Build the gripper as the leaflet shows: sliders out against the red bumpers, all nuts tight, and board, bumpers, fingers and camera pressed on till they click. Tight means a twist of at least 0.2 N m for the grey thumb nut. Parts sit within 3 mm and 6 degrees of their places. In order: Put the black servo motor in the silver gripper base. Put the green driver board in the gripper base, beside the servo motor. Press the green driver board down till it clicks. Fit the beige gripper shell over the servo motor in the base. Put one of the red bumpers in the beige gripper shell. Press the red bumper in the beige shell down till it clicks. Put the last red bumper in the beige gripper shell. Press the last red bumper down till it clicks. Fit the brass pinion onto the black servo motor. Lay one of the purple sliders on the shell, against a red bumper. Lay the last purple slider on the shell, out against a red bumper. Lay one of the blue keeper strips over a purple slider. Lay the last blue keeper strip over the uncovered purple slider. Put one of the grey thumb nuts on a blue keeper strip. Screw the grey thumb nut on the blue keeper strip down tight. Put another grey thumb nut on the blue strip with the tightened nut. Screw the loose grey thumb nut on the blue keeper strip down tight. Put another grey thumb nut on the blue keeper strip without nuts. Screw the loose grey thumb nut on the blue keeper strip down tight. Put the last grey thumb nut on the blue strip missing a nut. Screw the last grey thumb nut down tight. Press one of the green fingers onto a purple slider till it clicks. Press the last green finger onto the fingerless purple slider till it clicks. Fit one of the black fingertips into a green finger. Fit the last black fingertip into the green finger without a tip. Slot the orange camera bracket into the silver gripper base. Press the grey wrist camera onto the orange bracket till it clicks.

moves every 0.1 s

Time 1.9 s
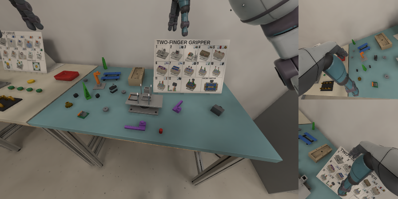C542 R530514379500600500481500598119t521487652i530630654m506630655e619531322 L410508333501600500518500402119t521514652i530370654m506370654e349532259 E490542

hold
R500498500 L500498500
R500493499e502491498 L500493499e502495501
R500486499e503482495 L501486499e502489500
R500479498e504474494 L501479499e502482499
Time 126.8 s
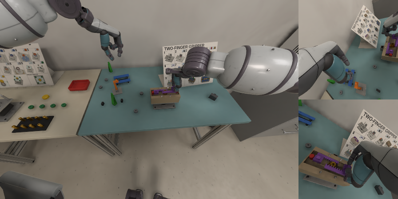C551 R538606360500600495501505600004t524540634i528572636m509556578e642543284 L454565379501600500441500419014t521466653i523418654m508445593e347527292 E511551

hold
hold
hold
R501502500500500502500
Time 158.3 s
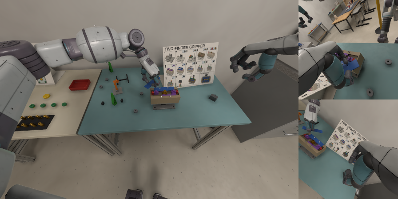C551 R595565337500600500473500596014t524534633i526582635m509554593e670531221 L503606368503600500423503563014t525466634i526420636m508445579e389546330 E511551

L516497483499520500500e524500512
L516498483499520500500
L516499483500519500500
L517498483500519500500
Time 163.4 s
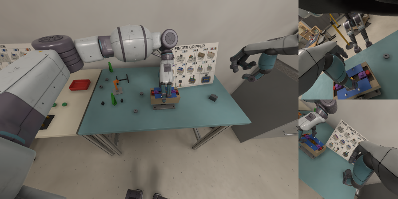C551 R595565337500600500473500596014t524534633i526582635m509554593e669531221 L520604350503600498488502599092t524502654i528375655m507404651e417546341 E511551

Li505495499m502471502
Lt498505499m501485499
hold
hold
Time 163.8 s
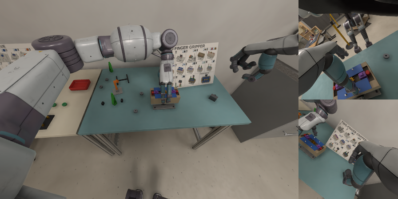C551 R595565338500600500473500596014t524534633i526582635m509554593e669531221 L520604350503600498488502599119t521513652i533371654m509371655e417546341 E511551

L492497506500492500500t500495501i501502500m500501500
L485495512500485500500t500491502i500505501m500506500
L479494516500481500500t500488501i500507500m500509500
L479496516499481500500t500488501i500506499m500511500e471497491
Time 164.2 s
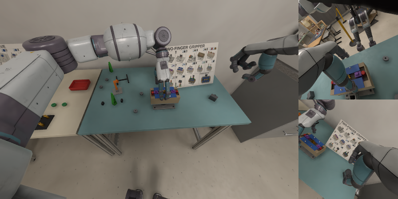C551 R595565338500600500473500596014t524534633i526582635m509554593e669531221 L515602354503600499472502596107t521505653i533379656m509376655e410546339 E511551

L479496516499481500500t500489500i501505498m500511500e470496490
L480497516500481500500t500490500i501506499m500511500e470497489
L481498515500481500500t500489500i500508500m500511500e470499488
L480499515500481500500t500489500i500510500m500511500e472499488
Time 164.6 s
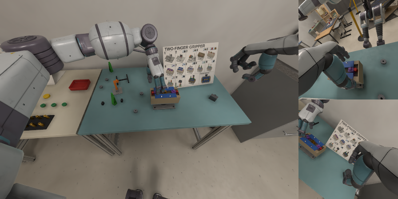C551 R595565337500600500473500596014t524534633i526582635m509554593e669531221 L507601361502600499447502585083t521492653i534387655m509390655e398544335 E511551

L480500515500481500500t500490500i500511500m500511500e472499487
L479502516500481500500t500491500i500511500m500511500e474499487
L480504516500481499500t500491500i500511500m500511500e474500486
L480506516500481499500t500492500i500511500m500512500
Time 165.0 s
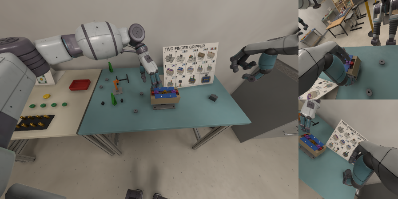C551 R595565338500600501473500596014t524534633i526582635m509554593e670531221 L499601367503600499427503568058t521480654i534401655m509403655e388544330 E511551

L481508515500481500500t500492500i500511500m500505500
L482510514500481500500t500498500i500505500m500505500
L483513513500481500500t500497500i500505500m500503500
L484516512500481500500t500500499i500501500m500501500e479502486
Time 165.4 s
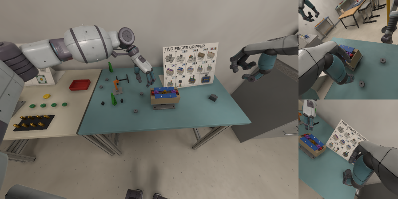C551 R595565338500600500473500596014t524534633i526582635m509554593e670531221 L491606373502600499411503546043t521474654i534410655m509411655e379546324 E511551

L486518510500481500500t501493499i500505499m500503499e480501486
L489520508501481499500t500498500i500501500m500501500e481502486
L492522506501481499500t500496500i500502500m500502500
L493524505500481500500t500501500i500499500m501500500
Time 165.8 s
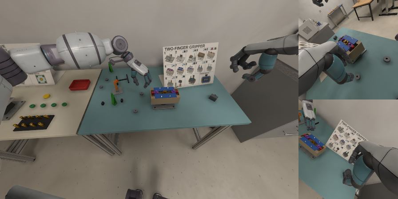C551 R595565337500600500473500596014t524534633i526582635m509554593e670531221 L486613376503600499402503520037t522470653i534413655m509413654e372546319 E511551

L496524503500481500500t500501500
L498524502501482499500m500499500
L499516500501489499500
hold
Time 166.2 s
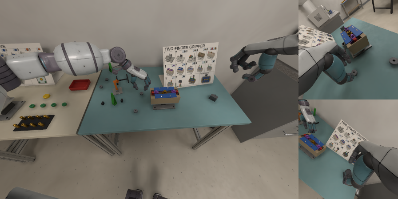C551 R595565337500600500473500596014t524534633i526582635m509554593e670531221 L485622377503600500400503497038t521471653i534413654m509413654e368549315 E511551

hold
L501500500500500500500
hold
L500500500
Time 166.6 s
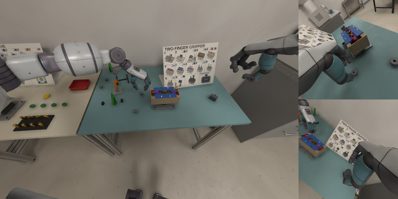C551 R595565337500600500473500596014t524534633i526582635m509554593e669531221 L485622377503600500400503497038t521471653i534413654m509413654e368549315 E511551

L500506500
L500517500
L501525500e504508502
L501525500e503506502
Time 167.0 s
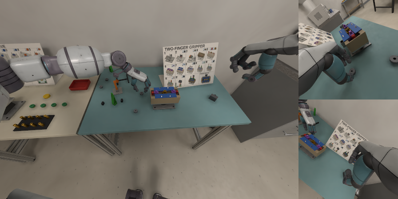C551 R595565337500600500473500596014t524534633i526582635m509554593e670531221 L485628377503600500400503497038t521471653i534413654m509413654e369551316 E511551

L501520500
L500516500
L500509500
hold
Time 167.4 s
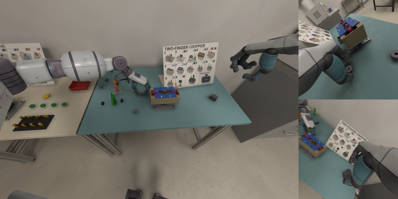C551 R595564337500600500473500596014t524534633i526582635m509554593e669531221 L485634377503600500400503497038t521471653i534413654m509413654e370553316 E511551

hold
L500500500
hold
Lt500499500m500501500
Lt500495500i500504500m500505500
hold
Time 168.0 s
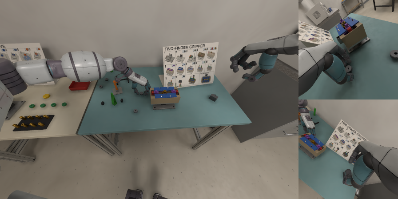C551 R595565337500600500473500596014t524534633i526582635m509554593e669531221 L485635377503600500400503497036t522470653i534413654m509414654e370553316 E511551

Lt500496500m500505500
Lt500496500i500504500m500505500
Li500504500m500505500
Lt500497500m500505500
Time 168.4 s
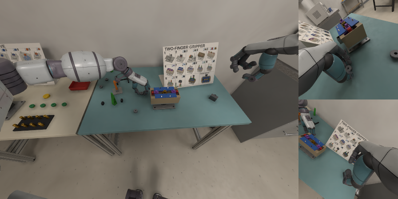C551 R595565337500600500473500596014t524534633i526582635m509554593e669531221 L485634377503600500400503497025t522465653i534419654m509421654e370553316 E511551

Lt500496500i500504500m500505500
Li500504500m500505500
Lt500501500i500504500m500499500
Li500501500
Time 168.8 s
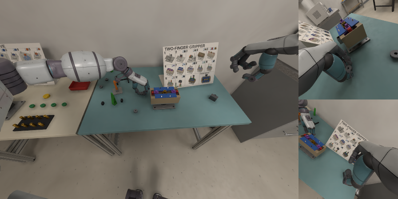C551 R595565337500600500473500596014t524534633i526582635m509554593e669531221 L485634377503600500400503497020t522464654i534423654m509424655e370553316 E511551

L500499500t500494499m500503499
L500496500t501487497i499502499m500507498
L500491500500499500500t500490498m500506498
L500486500t500491498i499504499m500506498
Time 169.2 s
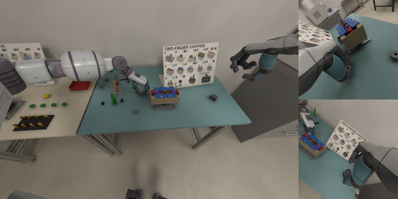C551 R595565337500600500473500596014t524534633i526582635m509554593e669531221 L485633377503600500400503496019t522462653i534422654m509424655e369553316 E511551

L500482500t500491498
L500480500
L500486500
hold
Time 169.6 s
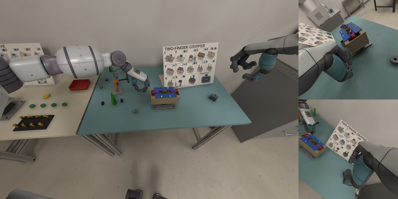C551 R595565337500600500473500596014t524534633i526582635m509554593e669531221 L485626377503600500400503496018t522462653i533423654m509424655e368550315 E511551

hold
hold
hold
L501484499500495500500e496487498
L504467496500488500500
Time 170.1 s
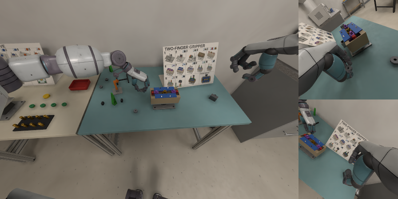C551 R595565337500600500473500596014t524534633i526582635m509554593e670531221 L485625377503600500400503494018t522462653i533423654m509424655e368549315 E511551

L510454491500483500500t501490497m499506497
L517456484499482500500t501488497i499504499m499507497
L525459478499481500500t501487497i499505499m499508497
L530466474499480500500t501487496i499506498e504476504
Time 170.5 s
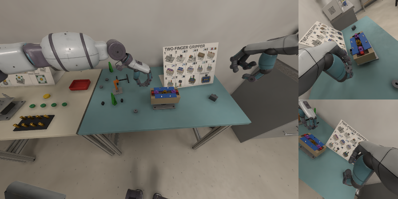C551 R595565337500600500473500596014t524534633i526582635m509554593e670531221 L492607372503600500405503470018t522462653i533423655m508424655e366539314 E511551

L536475469500480500500
L539482467500480500500
L539492465500481499500
L537498468500482499500
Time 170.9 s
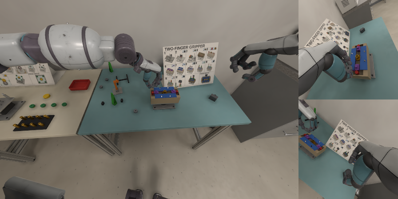C551 R595565337500600500473500596014t524534633i526582635m509554593e669531221 L507599359503600500417502445017t522462653i533423654m508424655e372534319 E511551

L531506473499485499500e526503519
L525510479499488499500
L516514486500490500500
L510514491500493500500
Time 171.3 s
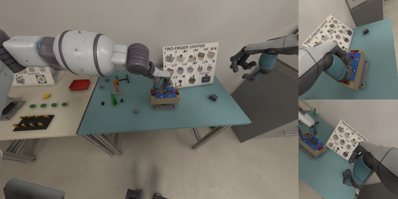C551 R595565337500600500473500596014t524534633i526582635m509554593e669531221 L517602350504600499428502430017t522462653i533423654m508424655e381536326 E511551

L504509496500496500500
L501504498t500489497i500504499m500506497
Lt500491498i500503499m500505498
hold
